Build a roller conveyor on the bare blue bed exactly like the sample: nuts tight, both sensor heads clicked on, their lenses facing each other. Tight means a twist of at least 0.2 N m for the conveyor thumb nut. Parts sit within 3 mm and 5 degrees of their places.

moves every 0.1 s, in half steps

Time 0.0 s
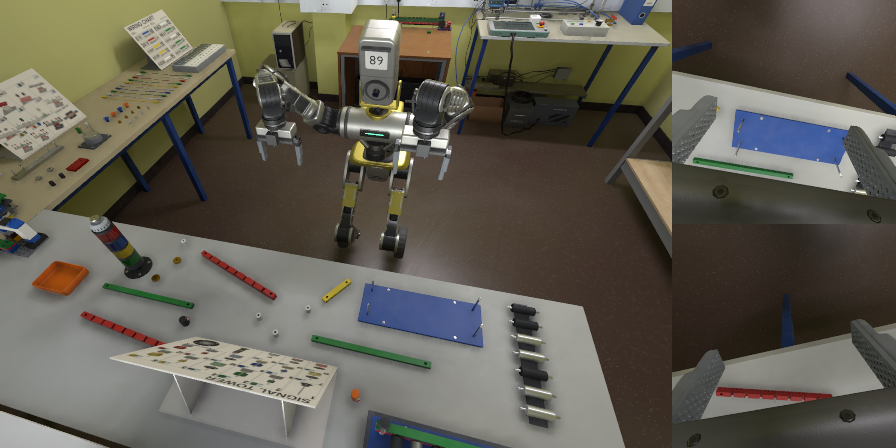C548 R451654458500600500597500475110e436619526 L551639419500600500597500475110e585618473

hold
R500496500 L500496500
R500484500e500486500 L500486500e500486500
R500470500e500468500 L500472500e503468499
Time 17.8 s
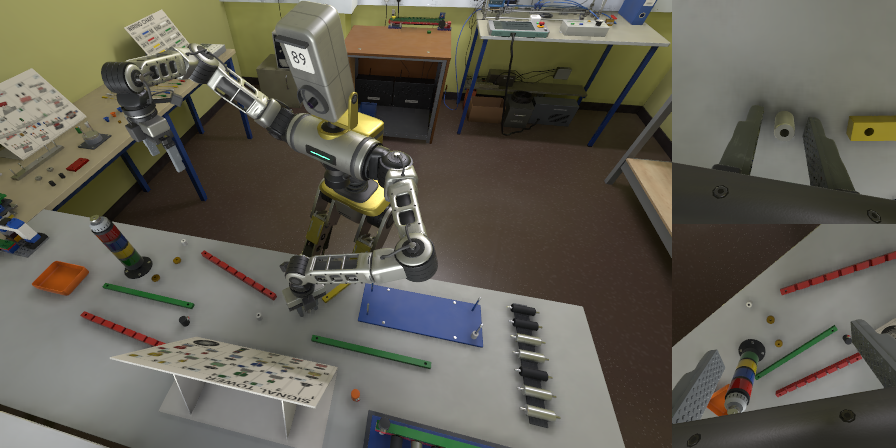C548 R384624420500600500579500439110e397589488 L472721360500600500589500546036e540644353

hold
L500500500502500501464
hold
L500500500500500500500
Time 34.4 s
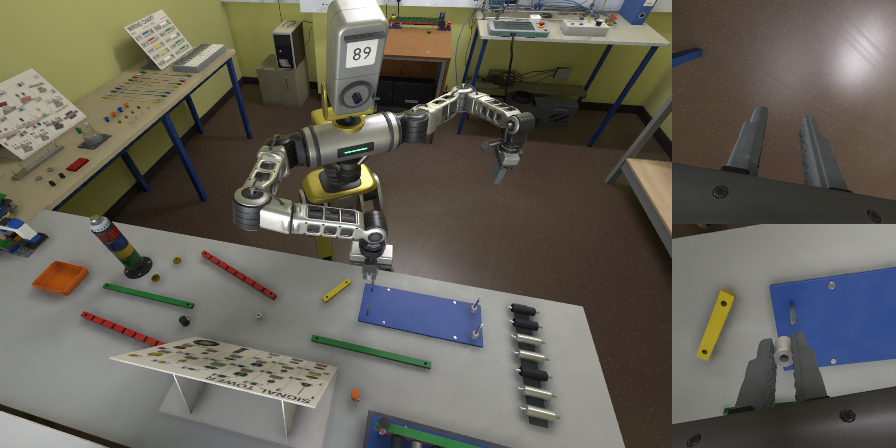C548 R518697374499600500599501485015e448628378 L636688469500600500515500599029e612645536

R526494516
hold
hold
hold
hold
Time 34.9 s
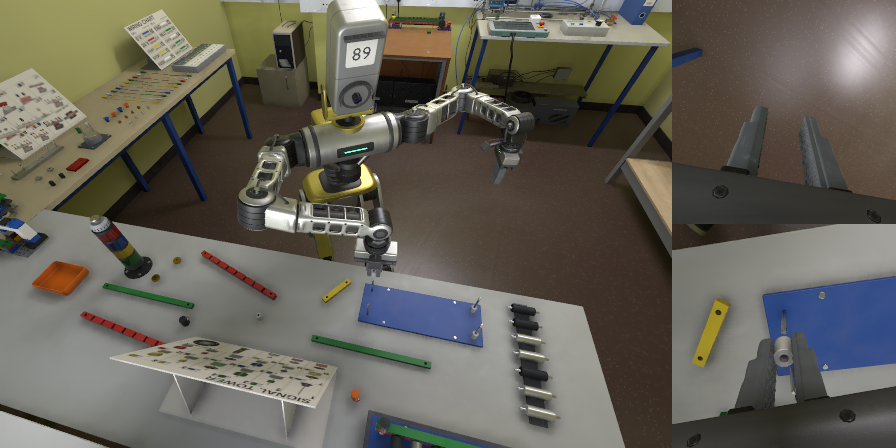C548 R521696376500600500599500486015e450628378 L636688469500600500515500599029e612645536

R499516497
R499528497
R500528500
R500520500
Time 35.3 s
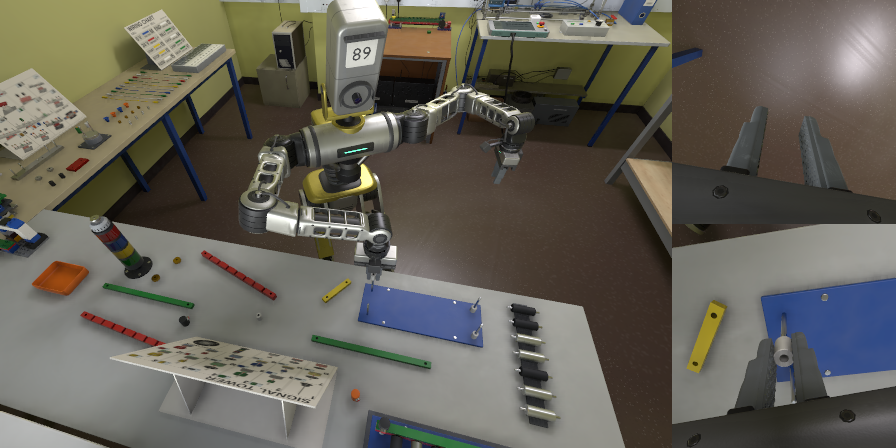C548 R521701376500600500599500485015e451630378 L636688469500600500515500599029e612645536

R500516500
R500514500
R500512500
R500508500
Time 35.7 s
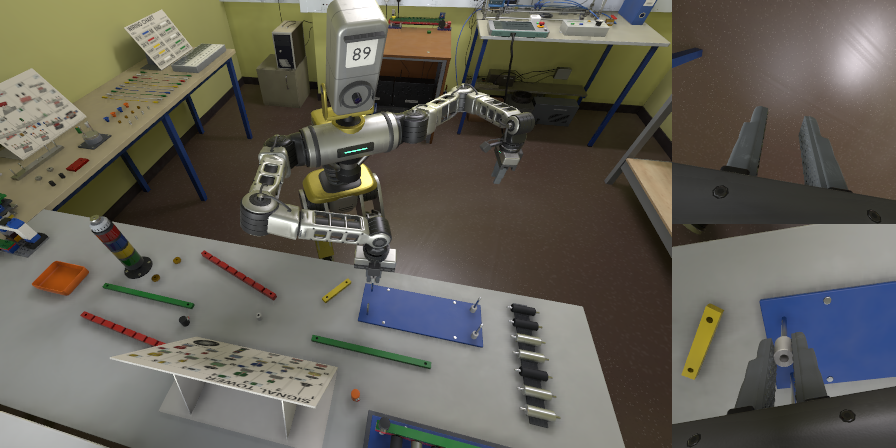C548 R521704376500600500599500485015e451632377 L636688469500600500515500599029e612645536

R500504500
hold
hold
R500518500
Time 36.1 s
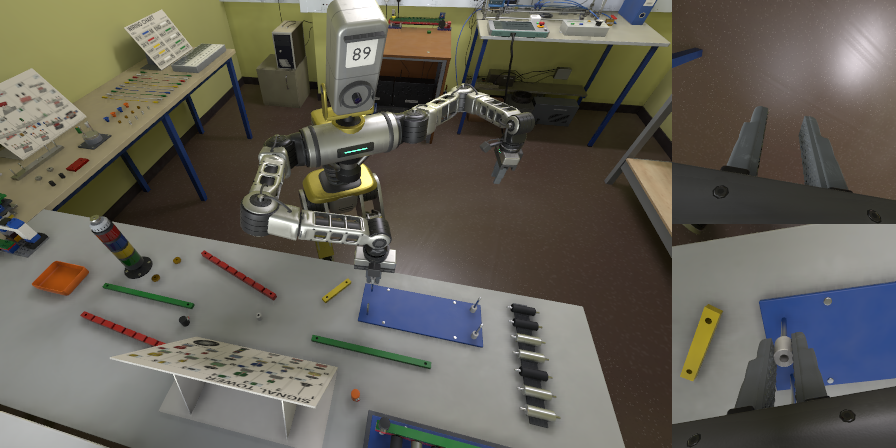C548 R521705376500600500599500486015e451632377 L636688469500600500515500599029e612645536

R500538500
R500550500
R500554500
R500546500
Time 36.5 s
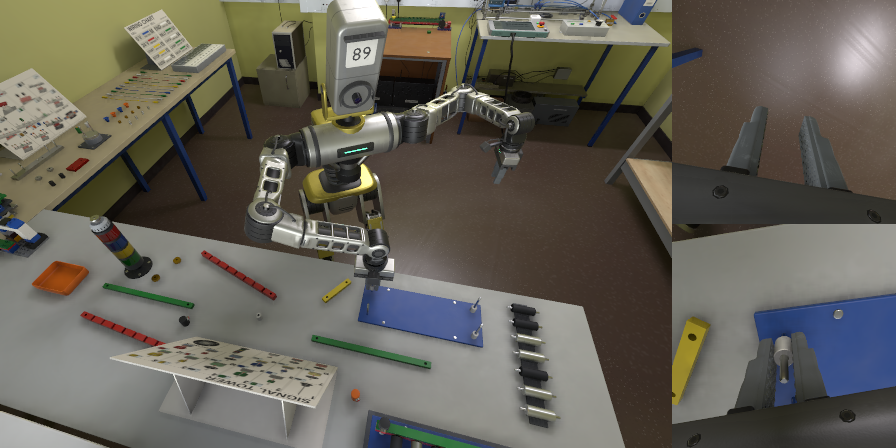C548 R521715376499600500599501486015e453637377 L636688469500600500515500599029e612645536

R500530500
R500514500
R500504500
hold
hold
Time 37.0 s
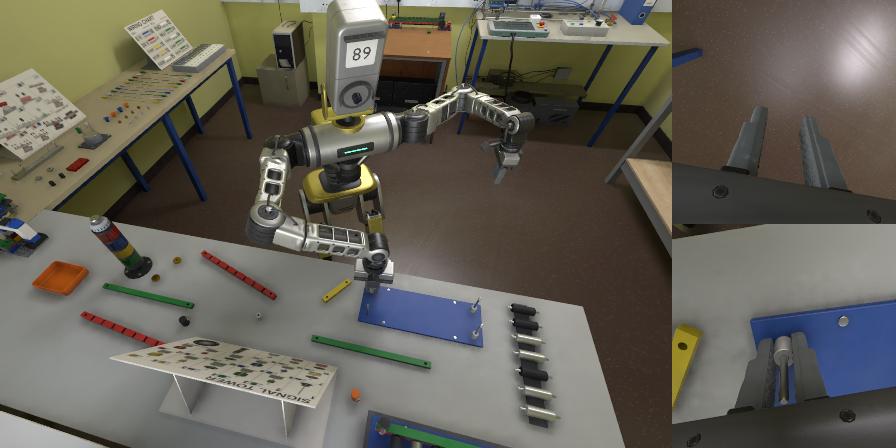C548 R521719376500600500599500486015e453640377 L636688469500600500515500599029e612645536

R500500500500500500514
hold
hold
hold
R500488500
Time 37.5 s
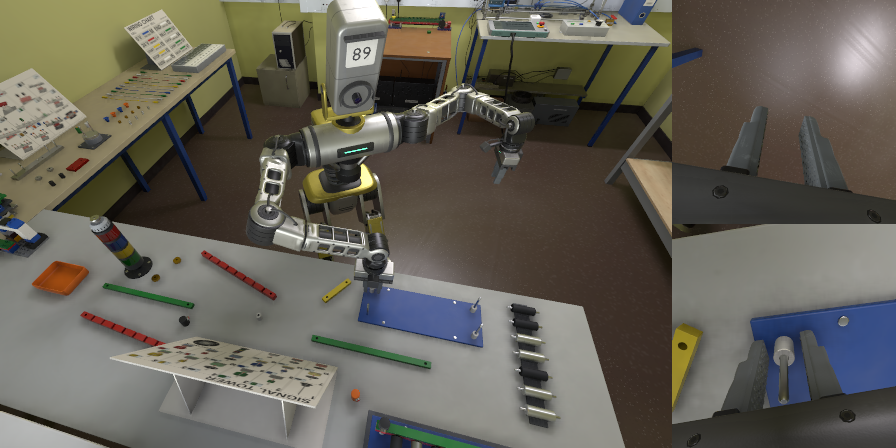C548 R521719376500600500599500486029e453640377 L636688469500600500515500599029e612645536

R500468500e497478501
R497440498e489460503
R492410498
R463418492
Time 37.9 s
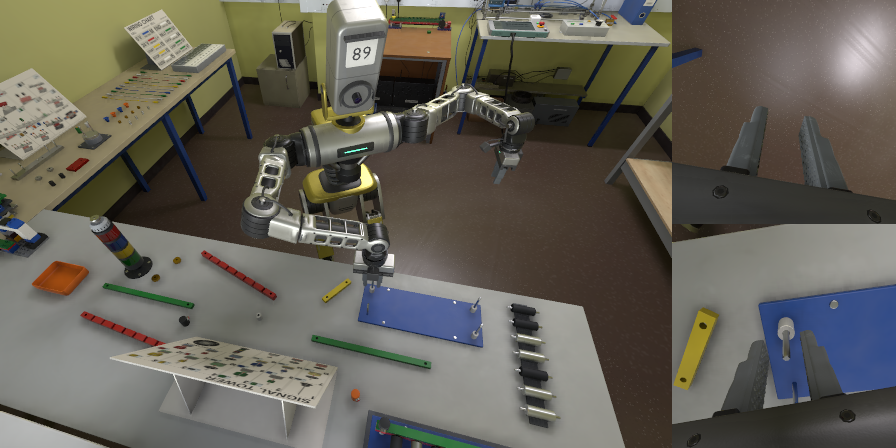C548 R520706376500600500599500485029e451632377 L636688469500600500515500599029e612645536

R418462481
R388500472500500500507
R380512470
R382512471
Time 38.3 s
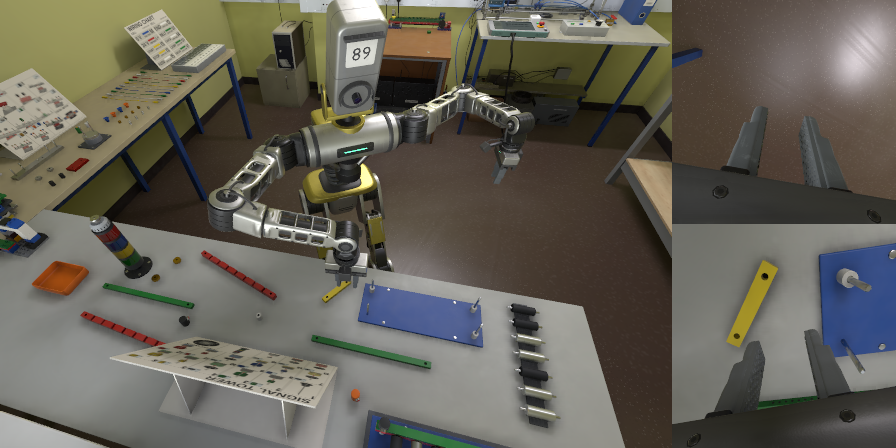C548 R498702370500600499599500486036e429631381 L636688469500600500515500599029e612645536

R382512471e401504543
R382512471
R381512472
R379512471
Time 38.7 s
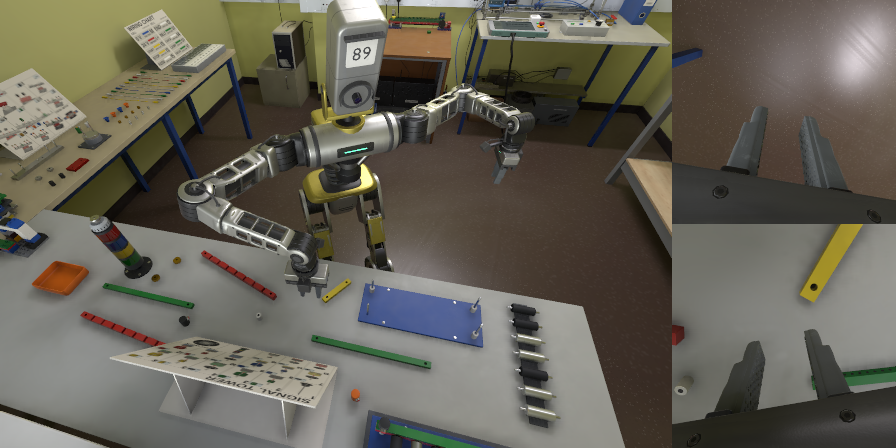C548 R475704365500600500599500486036e407633393 L636688469500600500515500599029e612645536

R380512470
R384512472
R387512471
R402510476
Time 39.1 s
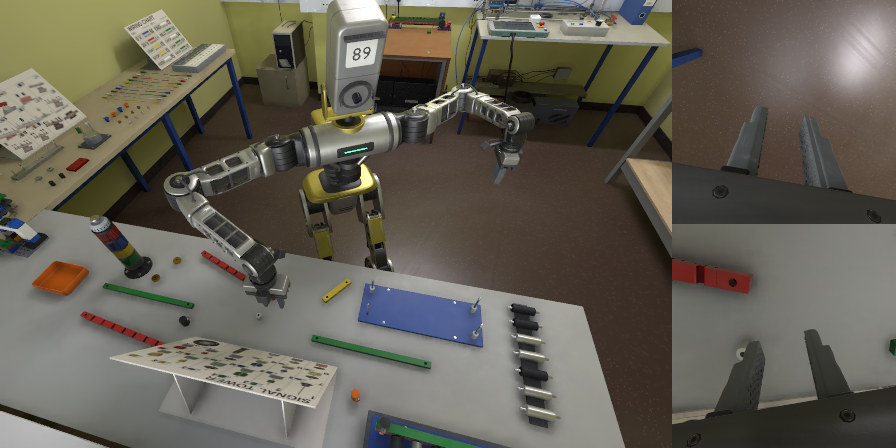C548 R446707357500600500599500486036e394638406 L636688469500600500515500599029e612645536

R430506484
R461504491
R484502495
hold
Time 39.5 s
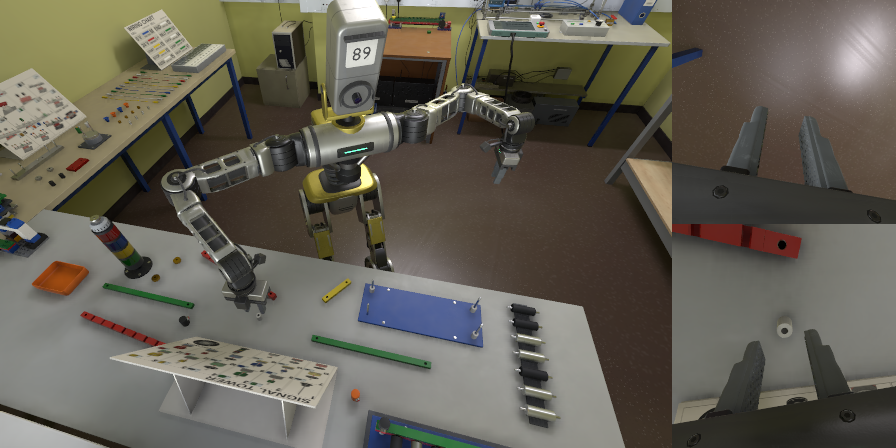C548 R435708355500600500599500486036e391639410 L636688469500600500515500599029e612645536

hold
hold
R503514499
R503530499e507494492
R500540500e505500491
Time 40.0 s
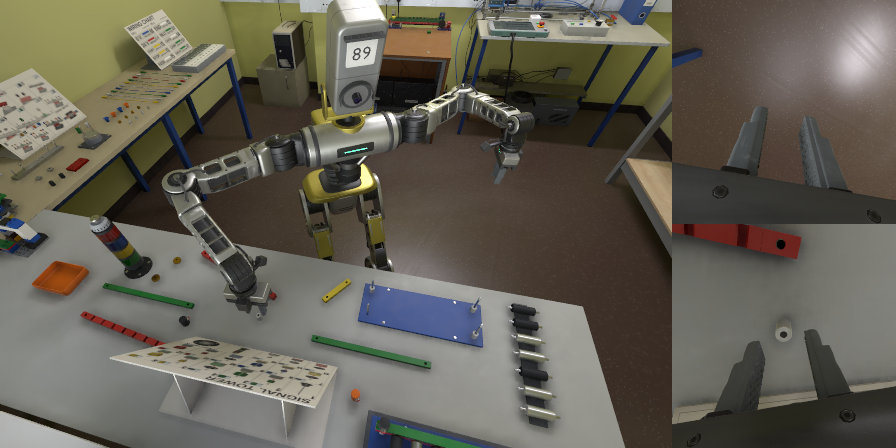C548 R436712355500600500599500486036e391639409 L636688469500600500515500599029e612645536

R500542500e505508491
R502540501e509506489
R500530500e505504491
R500516500
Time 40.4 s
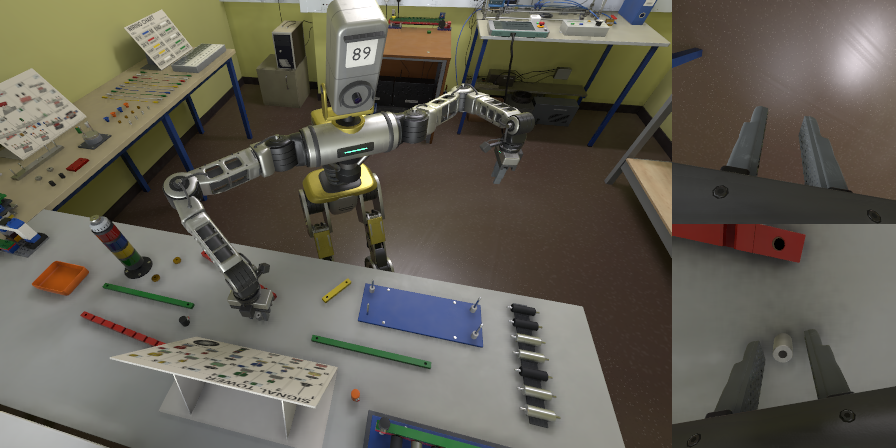C548 R436720355500600500599500486036e393640407 L636688469500600500515500599029e612645536

hold
hold
R500500500500500500464
hold
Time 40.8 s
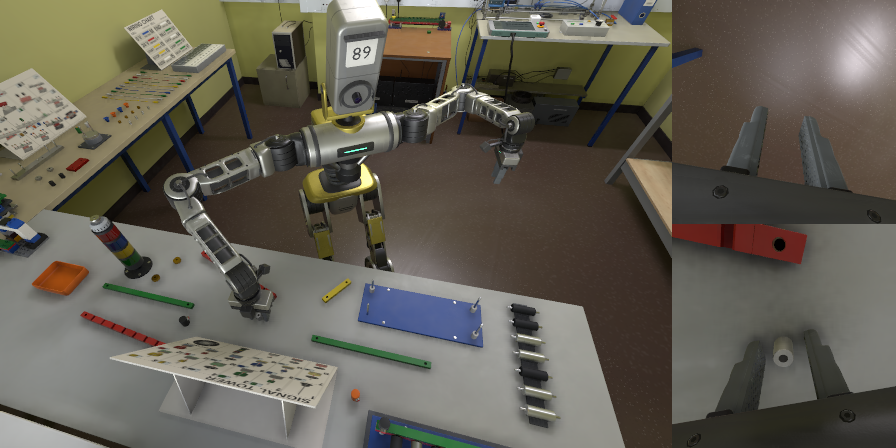C548 R436721355500600500599500486035e393640407 L636688469500600500515500599029e612645536

hold
hold
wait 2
R500476500
R503450499
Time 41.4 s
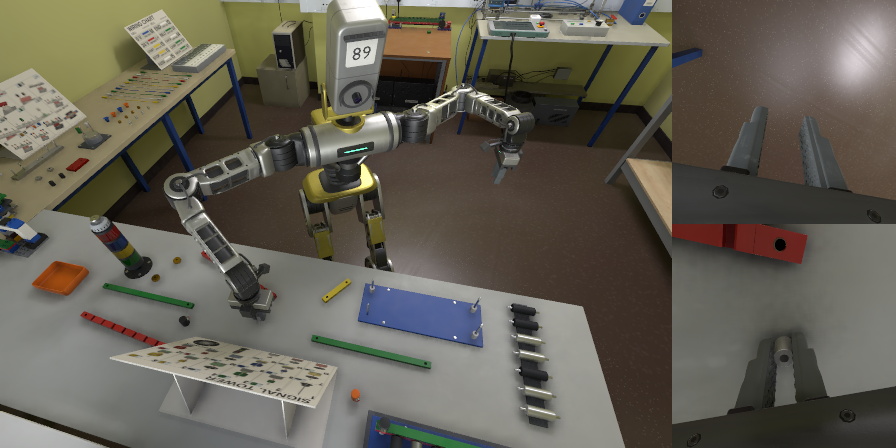C548 R436720355500600500599500486015e392640408 L636688469500600500515500599029e612645536

R521428501
R547418500
R582438500
R611470502e552474440
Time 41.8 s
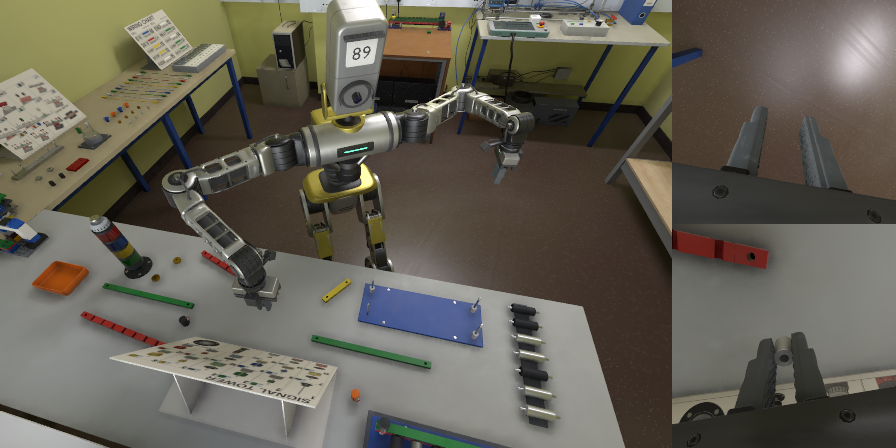C548 R446703355500600499599500486015e395637405 L636688469500600500515500599029e612645536

R624486503e570474430
R627486502e578478433
R627488502e588482436
R626488501e592484444
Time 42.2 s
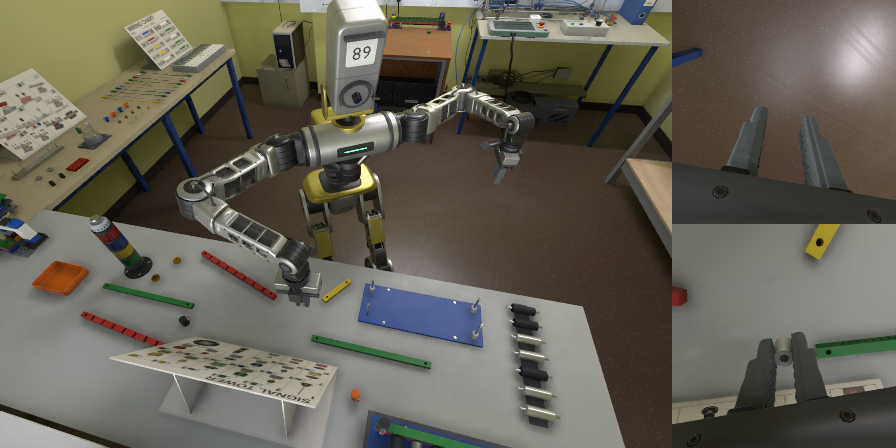C548 R474700356499600500599501486015e412631389 L636688469500600500515500599029e612645536

R624488503501500498500e597486451
R624486503
R623486502
R616488502
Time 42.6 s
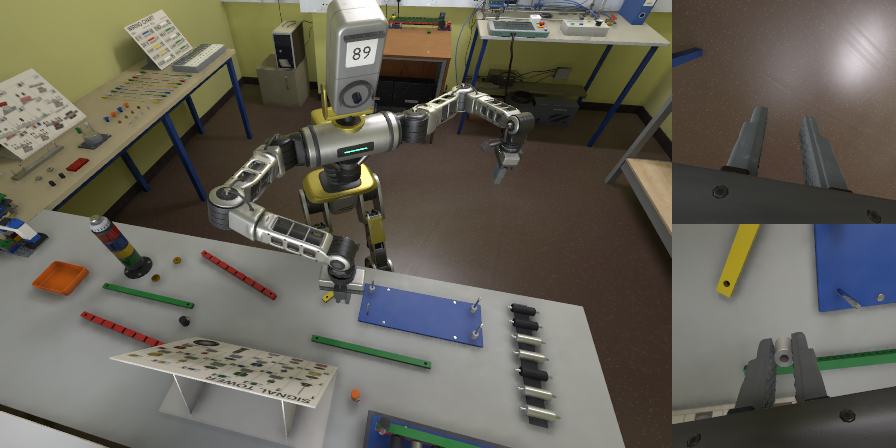C548 R499698356499600500599501485015e435629380 L636688469500600500515500599029e612645536

R590492503
R560496501
R531498500
hold
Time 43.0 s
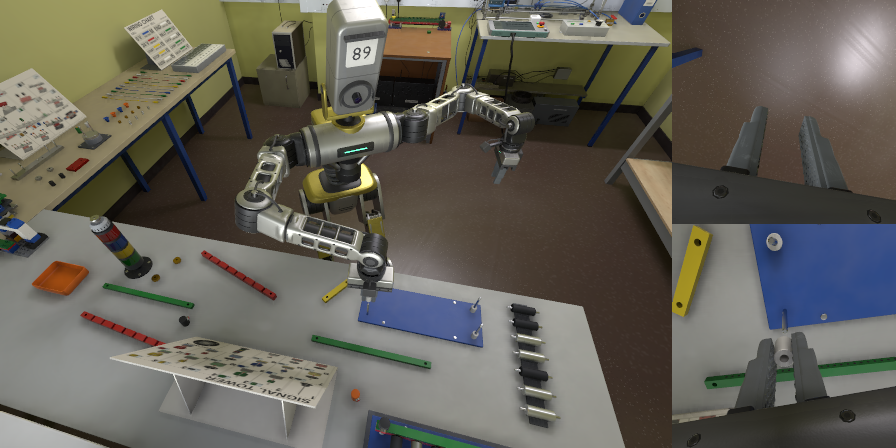C548 R517696357500600500599500486015e449629378 L636688469500600500515500599029e612645536

hold
hold
hold
hold
R500514500
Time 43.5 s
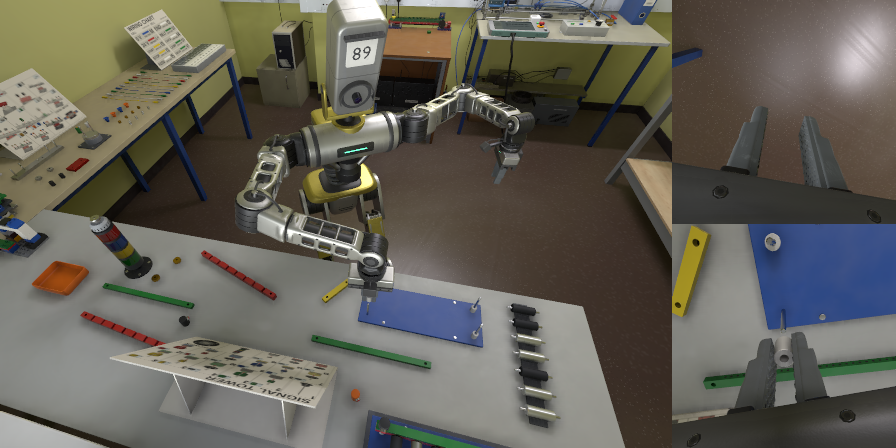C548 R517696356500600500599500486015e449629378 L636688469500600500515500599029e612645536

R499528502
R499530502
R498522499497500501500
R500516500
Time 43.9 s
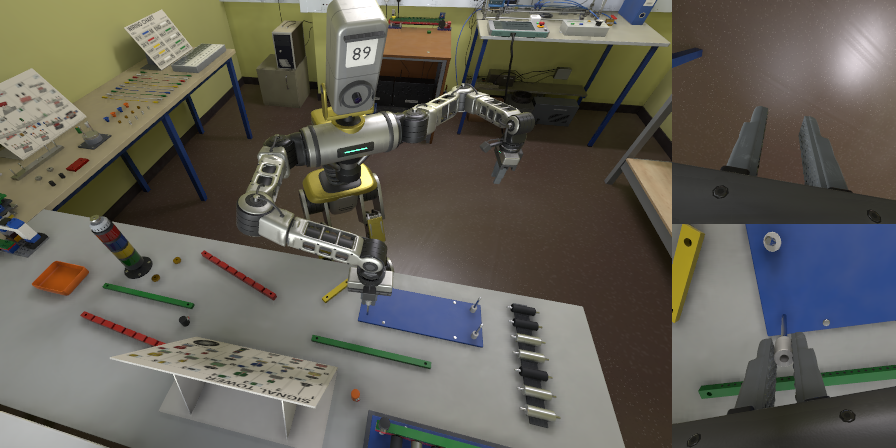C548 R516702356500600499599500486015e449632377 L636688469500600500515500599029e612645536

R500514500500500500500
R500512500
R500508500
hold
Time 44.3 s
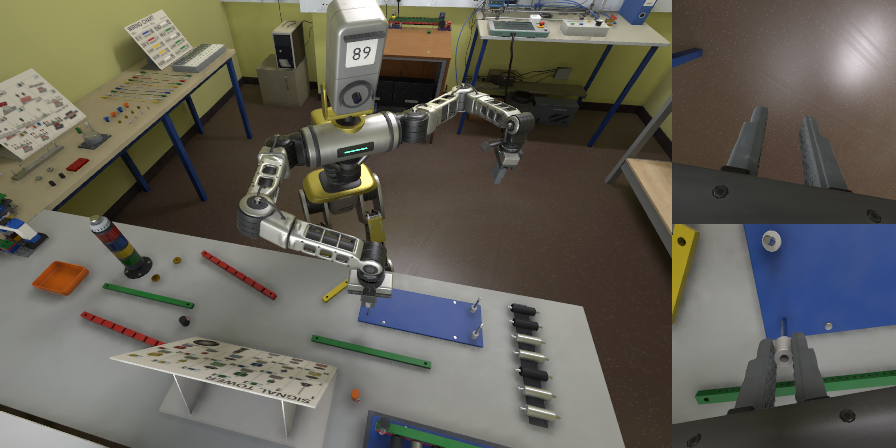C548 R516704357500600499599500486015e449633377 L636688469500600500515500599029e612645536

hold
hold
R500518500
R500538500e505512499
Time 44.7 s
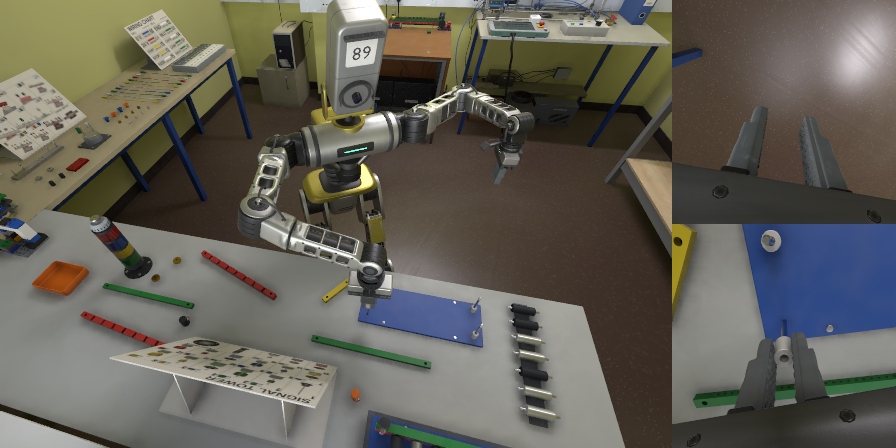C548 R516707357500600499599500486015e449634377 L636688469500600500515500599029e612645536

R500552500
R500554500
R500546500
R500532500
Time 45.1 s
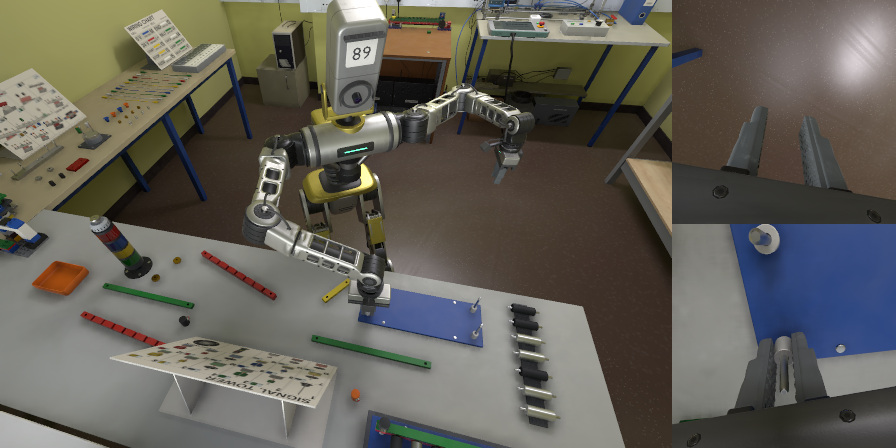C548 R516718357500600499599500486015e451639377 L636688469500600500515500599029e612645536

R500514500
hold
R500500500
hold
R500500500500500500514
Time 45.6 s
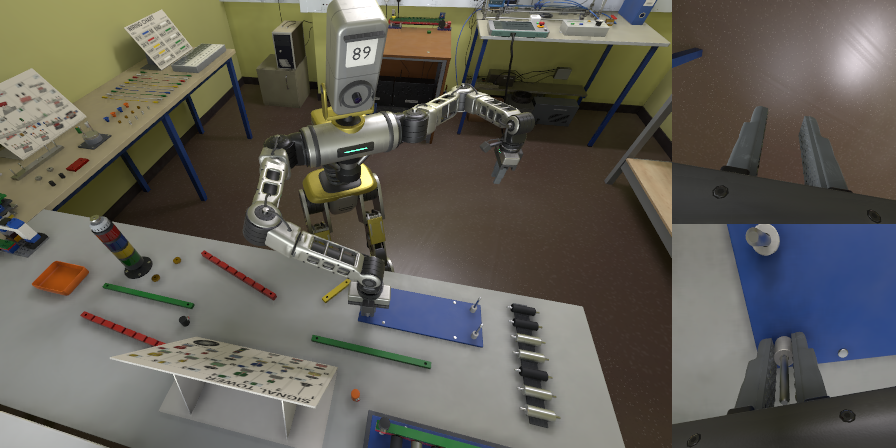C548 R516719357500600499599500486015e451640377 L636688469500600500515500599029e612645536

hold
hold
hold
R500496500
R500478500
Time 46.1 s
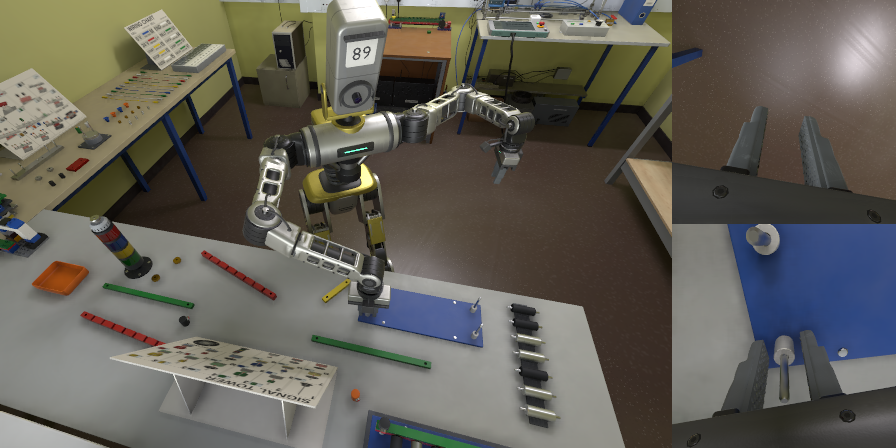C548 R516718357500600499599500486029e451640377 L636688469500600500515500599029e612645536

R500452500
R492422502500504500500
R477406507500512500500
R441428520500530500500
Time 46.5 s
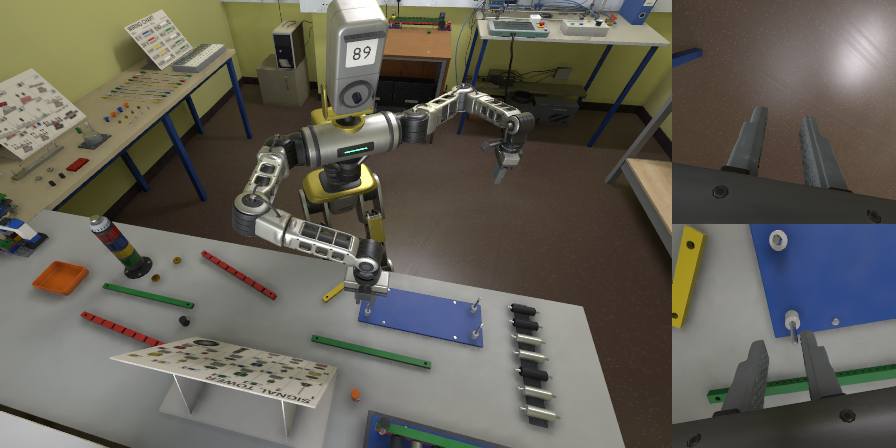C548 R513701358500600499598500478029e447632378 L636688469500600500515500599029e612645536

R401464532502550501507e400470522
R382488536503560499500e387480532
R378496539501562498500
R379498541502562501500
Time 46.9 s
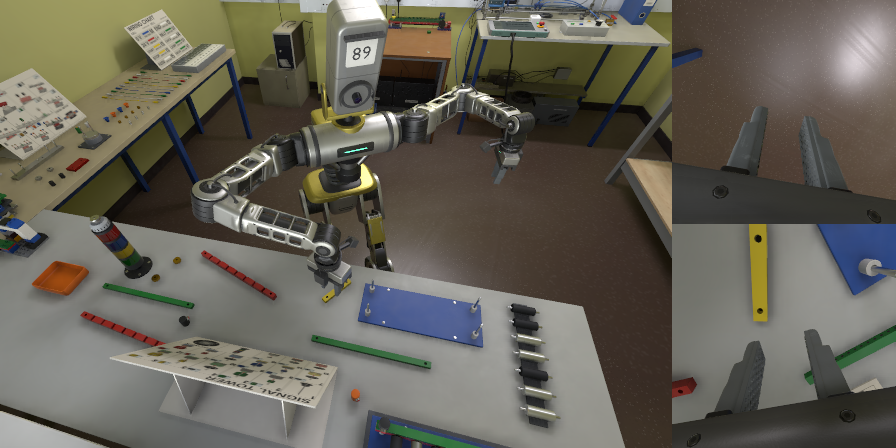C548 R487697366501600499579499438036e422627385 L636688469500600500515500599029e612645536

R379500541502560501500
R378500539502560501500
R378498539502562501500
R377498540502562501500
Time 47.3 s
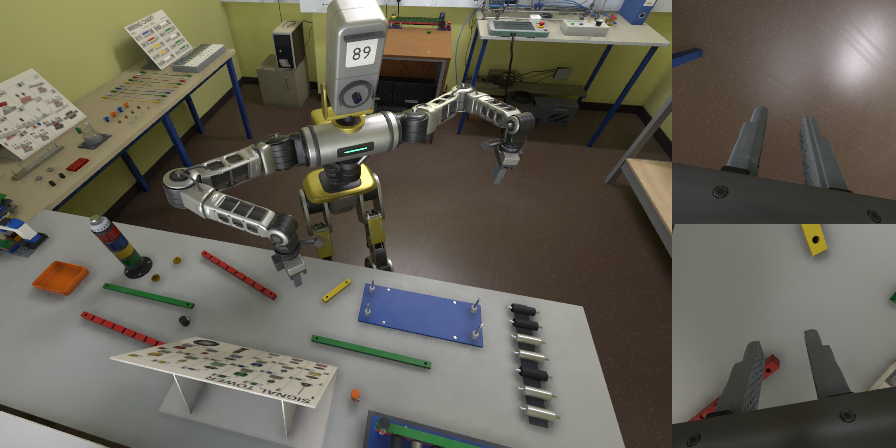C548 R461697375501600499543499409036e398632402 L636688469500600500515500599029e612645536

R377500540502562501500
R378500539502562501500
R378498539502562501500
R377498540501562503500e466566626
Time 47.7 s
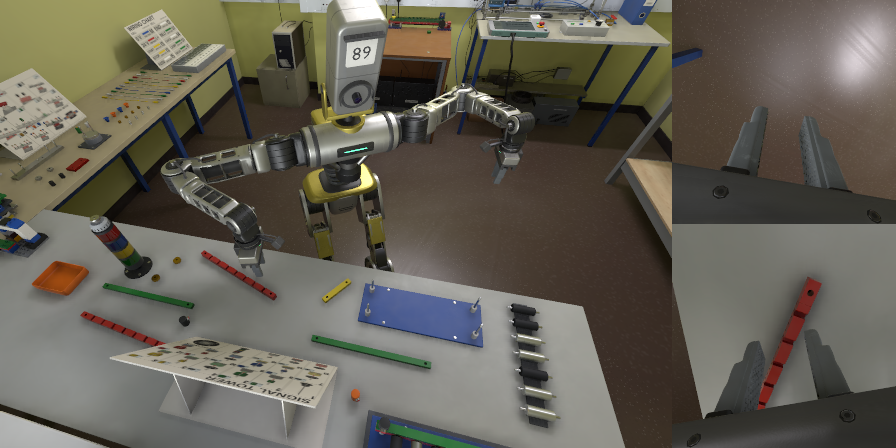C548 R434696383501600500497500400036e382644429 L636688469500600500515500599029e612645536

R378498539501562503500e480568621
R383500539502560501500e494552611
R388500538502556501500e499520602
R411500531502544501500e501492575
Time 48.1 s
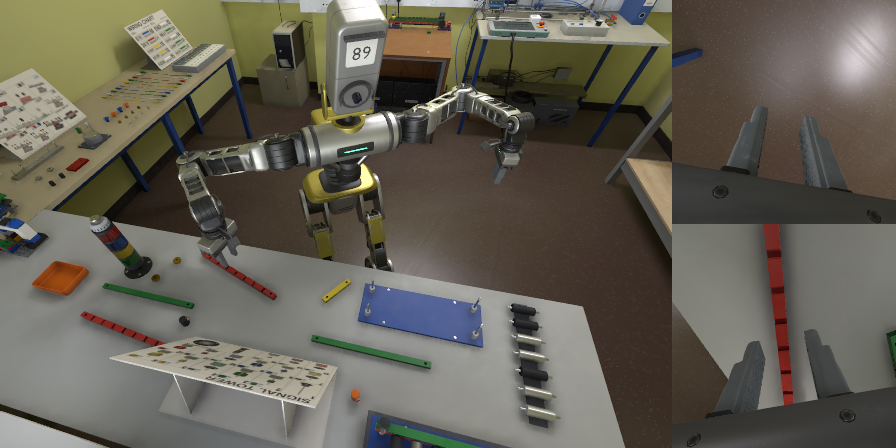C548 R409695392501600499455500411036e379654454 L636688469500600500515500599029e612645536

R436500520502532504500e500482547
R467500508501516503500
hold
hold
hold
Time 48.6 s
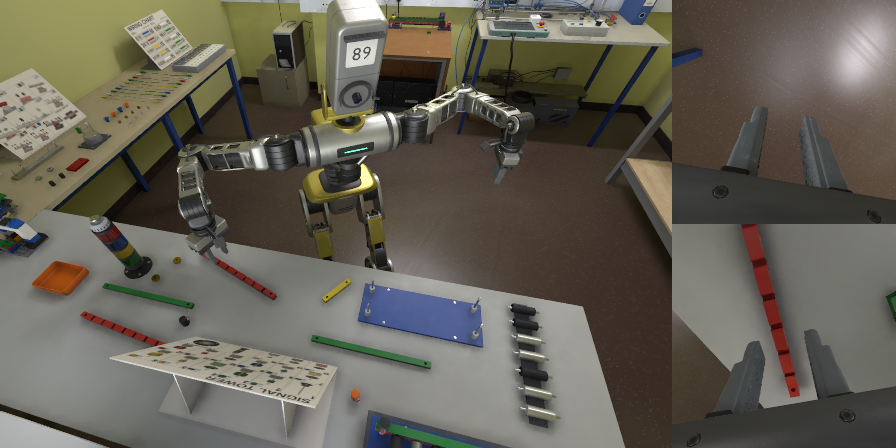C548 R404695393500600500446500416036e379652461 L636688469500600500515500599029e612645536

R507518500
R514538499
R523560500
R529574499e498498492
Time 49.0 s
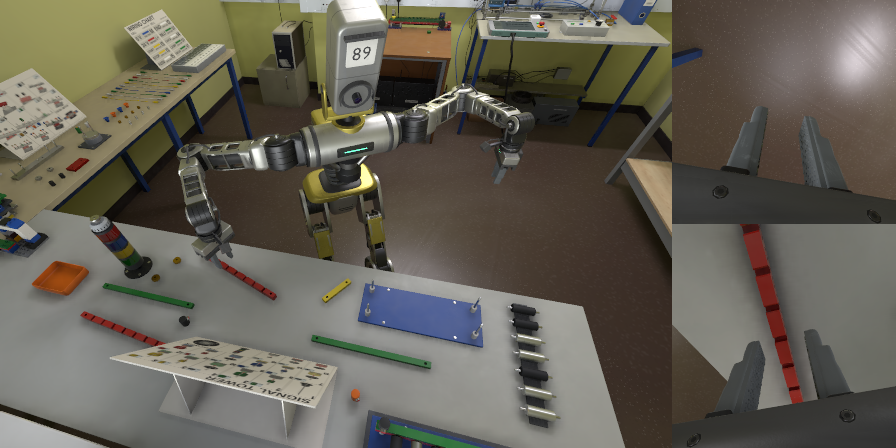C548 R407703393500600500446500416036e379651460 L636688469500600500515500599029e612645536

R523572500e499500486
R516564500e498496487
R507552500e499498490
R501538498e500500493
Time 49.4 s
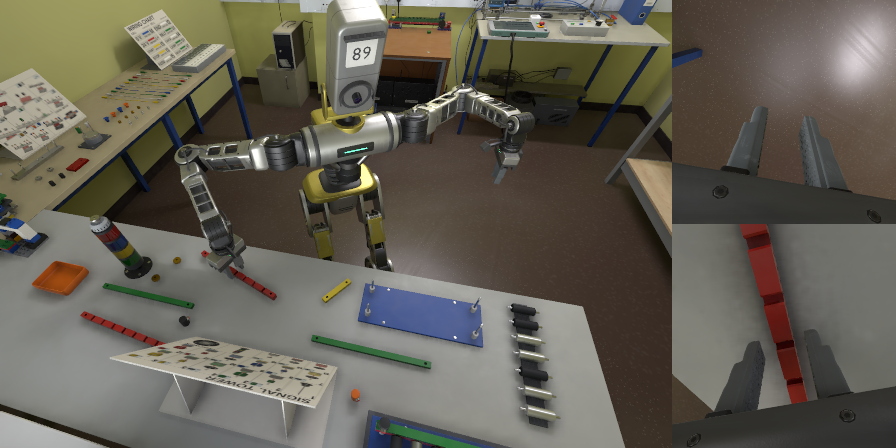C548 R410718393500600500446500416036e379651457 L636688469500600500515500599029e612645536

R500522500
hold
hold
R500498500500500500464
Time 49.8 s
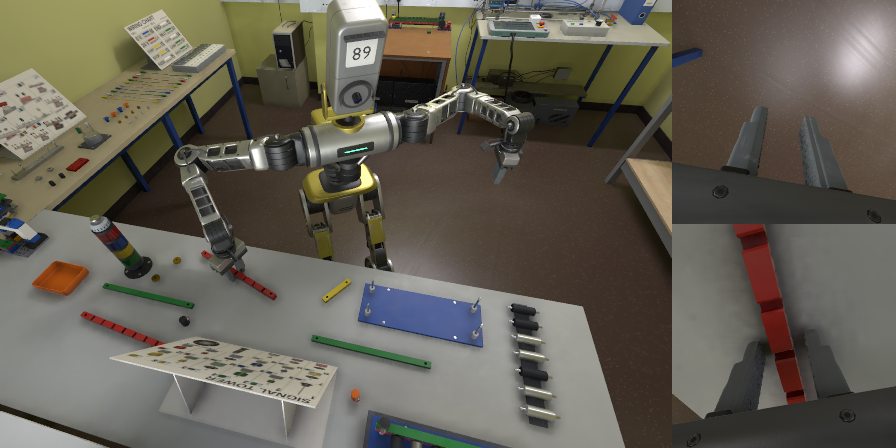C548 R410721393500600500446500416036e379651456 L636688469500600500515500599029e612645536

hold
R500500500
hold
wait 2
R500478500
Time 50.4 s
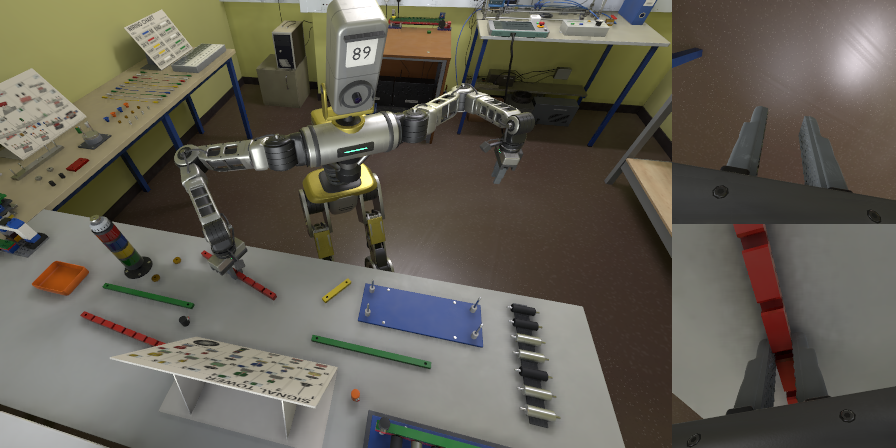C548 R410721393500600500446500416016e379651456 L636688469500600500515500599029e612645536

R503452499
R521428496
R542416493500498500500e499504474
R579438485500494500500
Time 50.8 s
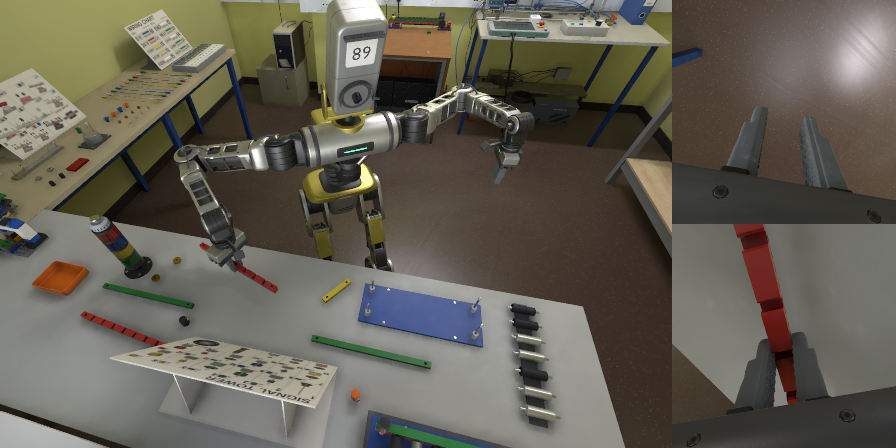C548 R415706392500600500447500415016e379651455 L636688469500600500515500599029e612645536

R610472480500492500500
R623488478503492499500
R625490480501492498500
R625490480501492498500
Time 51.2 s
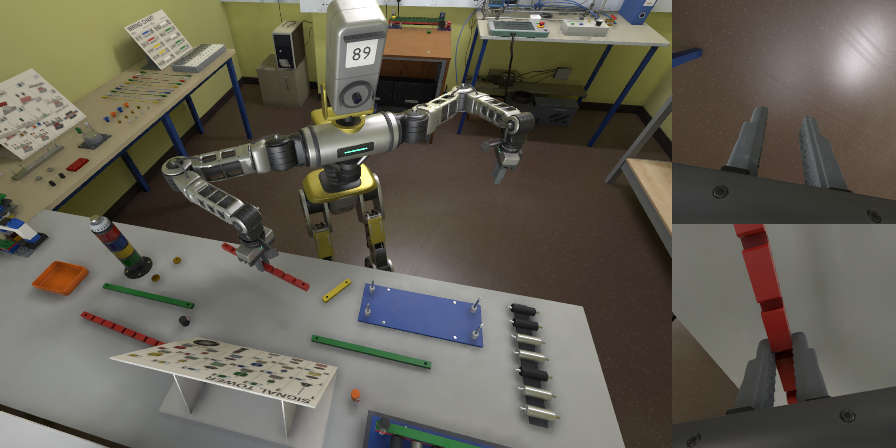C548 R441702388499600500452500412016e382643428 L636688469500600500515500599029e612645536

R625490480499492497500
R626490478499492497500e585454371
R626490478500492500500
R624488477500492500500
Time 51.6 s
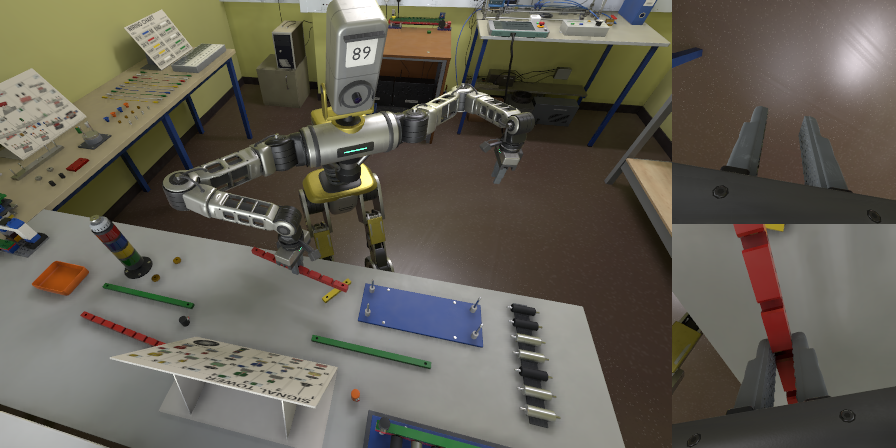C548 R468699383499600500457500410016e399634400 L636688469500600500515500599029e612645536

R626490478499490497500
R626490478499492497500e615476429
R624490477499492497500
R625488475499492497500
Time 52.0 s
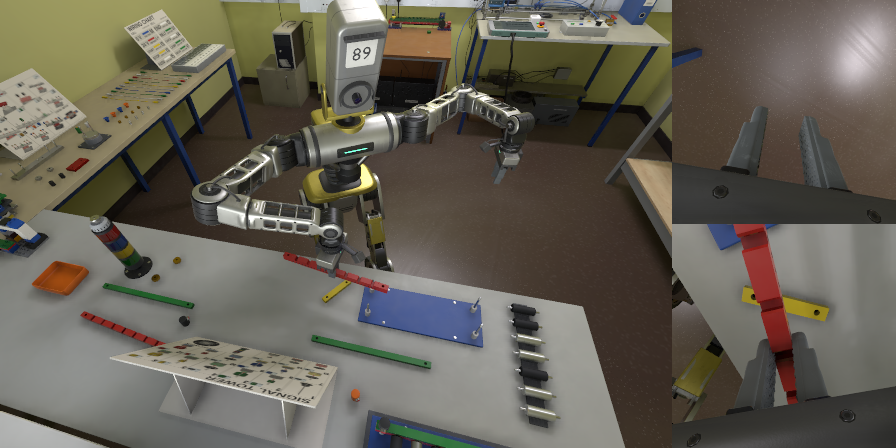C548 R495697378499600500463500407016e425629383 L636688469500600500515500599029e612646536

R627488476499492497500
R627490476498492499500
R625490475498492499500
R625488475499492497500
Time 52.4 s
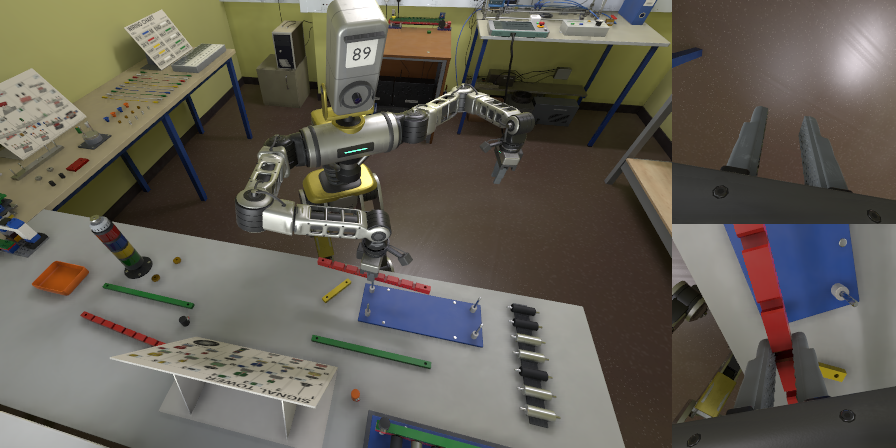C548 R523695373499600500469500405016e452629378 L636688469500600500515500599029e612645536

R625490475499492497500
R622494476498492499500
R614500478498492499500
R588508483
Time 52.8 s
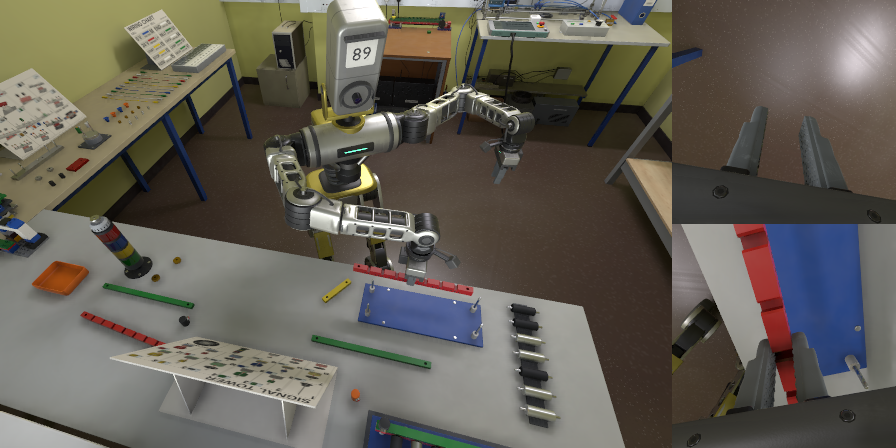C548 R550694369499600501475501403016e480632382 L636688469500600500515500599029e612645536

R558512486498496499500
R528508489
R509502494
hold
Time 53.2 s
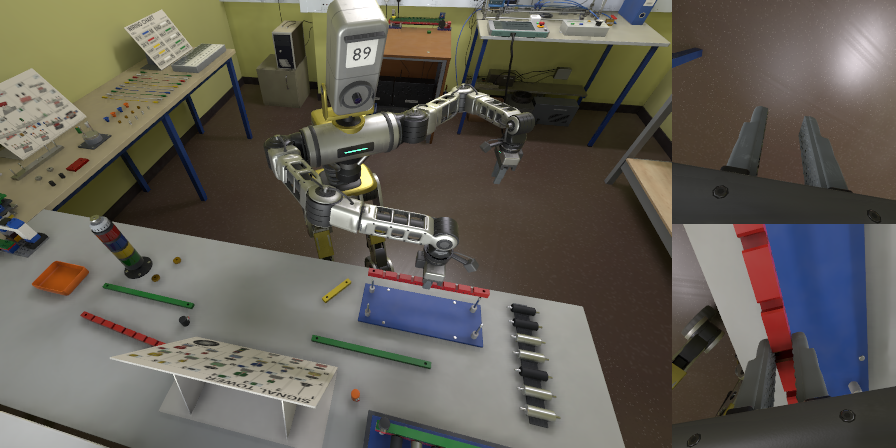C548 R558696368499600500477500403016e489635386 L636688469500600500515500599029e612645536

hold
hold
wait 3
R499498497
hold
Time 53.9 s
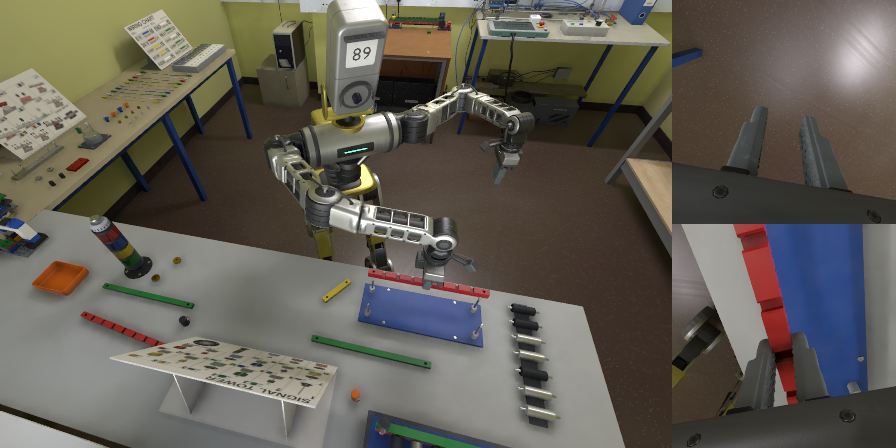C548 R557696367499600500477500403016e488635386 L636688469500600500515500599029e612645536

hold
hold
R501508503
R500516504
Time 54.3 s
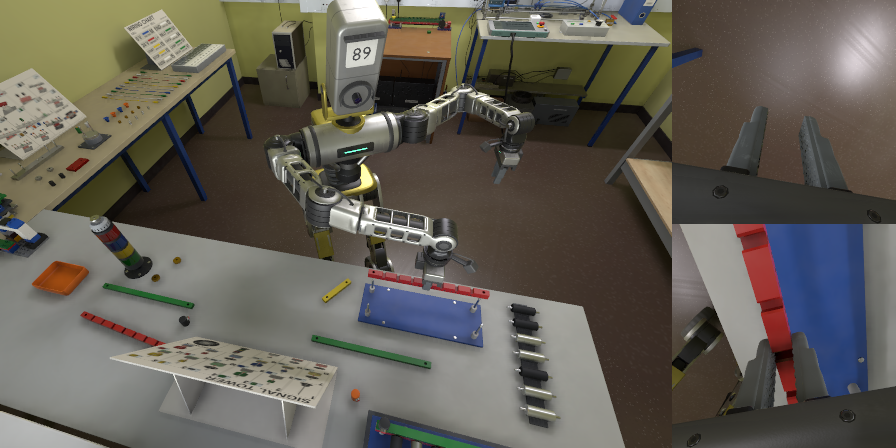C548 R558697367500600500477500403016e488635386 L636688469500600500515500599029e612645536

hold
R500502500
hold
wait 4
R499498502
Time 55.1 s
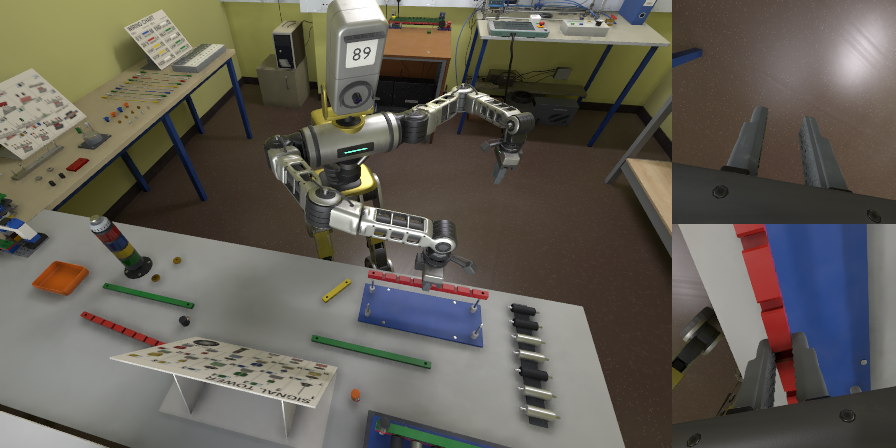C548 R558698367499600500477500403016e488636386 L636688469500600500515500599029e612645536

hold
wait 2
R500500500
R501502498
R501506498
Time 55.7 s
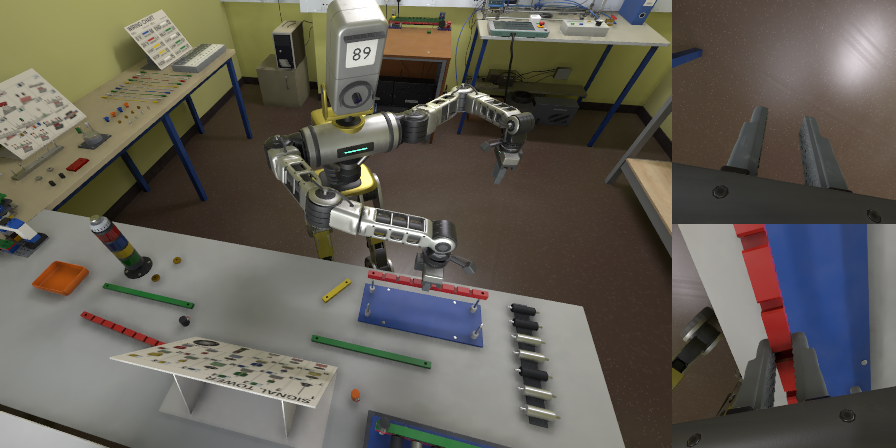C548 R558698367499600500477500403016e488636386 L636688469500600500515500599029e612645536

R500510500
R500510500
R500508500
hold
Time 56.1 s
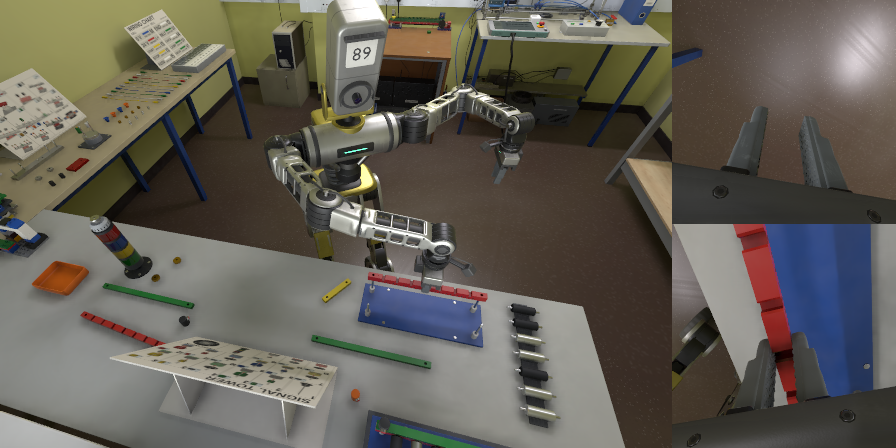C548 R558701367499600500477500403016e489638386 L636688469500600500515500599029e612645536

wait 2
R500500500
R500504500
R500510500
R500510500
